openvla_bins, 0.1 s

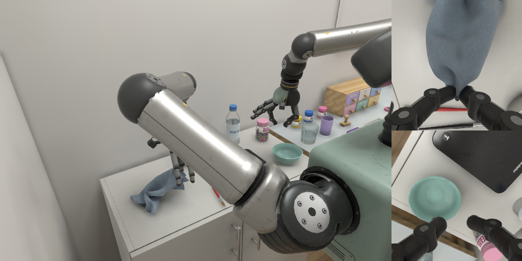R 320 -32 1082, -1 81 59, -94 -21 27, 21, tips 0 -20 145, 23 102 129, 0 19 146, -23 102 129. L -57 124 987, 4 87 50, -31 -46 83, 0, tips 0 11 145, 23 -78 145, 0 -7 147, -23 -78 145. Camera 1510, -5 -87 -49

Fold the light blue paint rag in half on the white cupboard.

128 128 128 128 128 128 42 128 128 128 128 128 128 128 128 128 128 128 128 134 133 133 127 129 128 0 128 128 128 128 128 128 128 128 128 128 128 128
